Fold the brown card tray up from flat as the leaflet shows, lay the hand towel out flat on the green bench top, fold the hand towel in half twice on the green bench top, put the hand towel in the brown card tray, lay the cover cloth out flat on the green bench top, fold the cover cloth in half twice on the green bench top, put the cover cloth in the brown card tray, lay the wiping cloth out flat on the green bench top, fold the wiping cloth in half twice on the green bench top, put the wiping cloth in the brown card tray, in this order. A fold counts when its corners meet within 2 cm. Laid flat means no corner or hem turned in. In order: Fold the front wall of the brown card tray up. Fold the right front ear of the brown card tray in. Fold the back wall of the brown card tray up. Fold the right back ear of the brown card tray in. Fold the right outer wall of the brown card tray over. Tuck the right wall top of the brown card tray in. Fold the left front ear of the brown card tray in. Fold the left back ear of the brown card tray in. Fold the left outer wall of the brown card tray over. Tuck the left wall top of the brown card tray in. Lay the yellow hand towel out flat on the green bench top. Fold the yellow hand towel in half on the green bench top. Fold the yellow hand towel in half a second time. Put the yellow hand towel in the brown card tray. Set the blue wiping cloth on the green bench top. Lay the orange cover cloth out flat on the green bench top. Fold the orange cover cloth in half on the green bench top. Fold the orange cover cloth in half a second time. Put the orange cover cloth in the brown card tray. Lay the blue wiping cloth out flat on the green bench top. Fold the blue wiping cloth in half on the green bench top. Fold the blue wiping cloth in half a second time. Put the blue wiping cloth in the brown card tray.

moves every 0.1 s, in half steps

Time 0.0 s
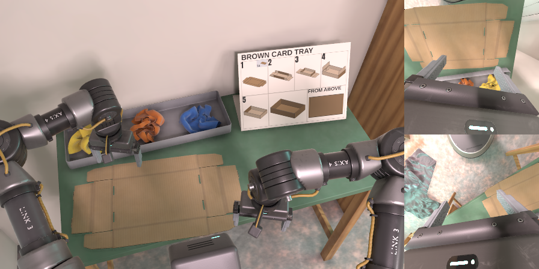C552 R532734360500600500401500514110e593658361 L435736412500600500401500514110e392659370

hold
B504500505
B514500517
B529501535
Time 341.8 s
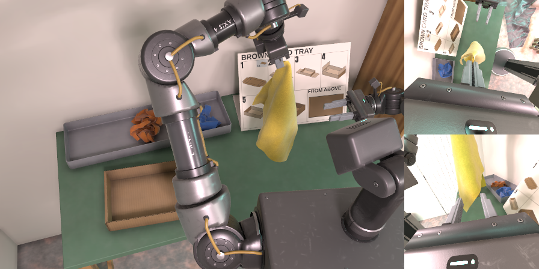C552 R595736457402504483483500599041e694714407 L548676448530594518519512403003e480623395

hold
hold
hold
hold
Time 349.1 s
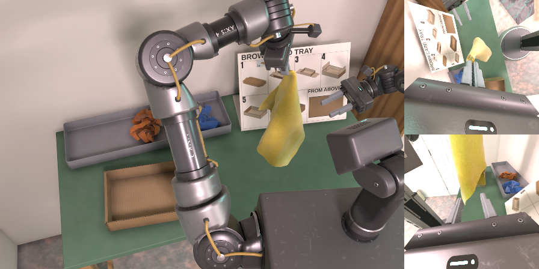C552 R593733457410527465462492592040e685695418 L552676441530594517468527409003e480620391

R492490501509482487503 L506500484510534506500
R492490501508480488500 L509500484510536506500
R494492500508480488500 L510500482512538508500
R494490500508478488495 L510498482512538508500
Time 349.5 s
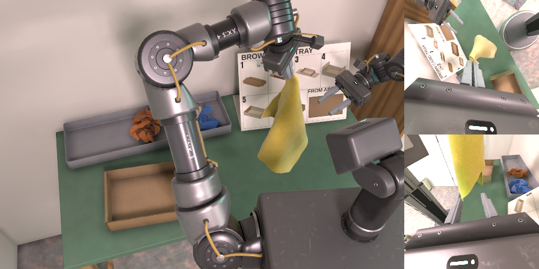C552 R592731457418537456449491586043e676684423 L553676438530594517446531422003e480618390

R493490499506478490500 L507498482512538508500
R493490499504478490500 L506498481510538506500
R493490499504476490500 L506498481510536506500
R492490501505476491500 L507498482510536506500
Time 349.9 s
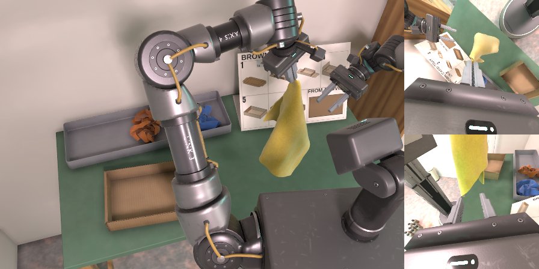C552 R591729457429544445436492576038e664675427 L555676434529594517426534441003e480617388

R492490501504476493500 L509500484509534508500
R496490499502478491500 L506500484509532508500
R497490500501478493503 L506500484509530505500
R496490499501478496500 L506500484509528505500
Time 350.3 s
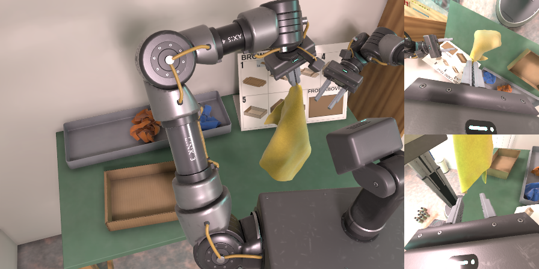C552 R590727458441549436424494565038e651670429 L556676431529594517414533462003e481615386

R493492499500478497500 L506500487507526504500
R493492499498480496496e458502506 L505500488506524505500
R496494499498482496500 L505500488506522505500e505492488
R498494499498482496500 L506500490506520505500
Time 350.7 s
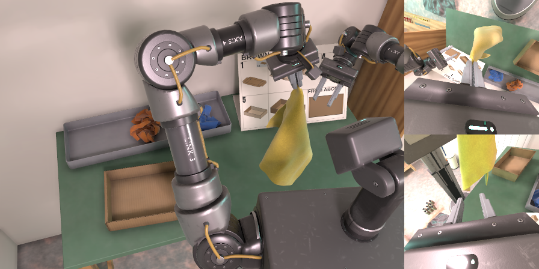C552 R588725458452550428416497553037e642670431 L557676429528595516407531479003e481614384

R497494497498484499500 L505500491506518502500
R496492499498486499500 L504498493504516501500
R496496499497488497500e478516504 L501500493503516503500
R497496500497488497500 L502500494505514504500
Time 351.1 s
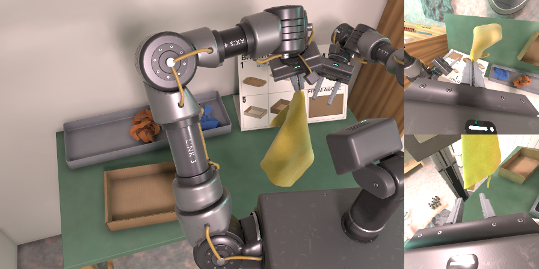C552 R588724457461549422410499545037e635672431 L558676427528595516405530491003e482613383

R500496500497488500500 L502500494505512504500
R498496499497490500500 L504500495502508501500
R497496497497492500500 L501500496500504500500
R497496500500494500500e494512500
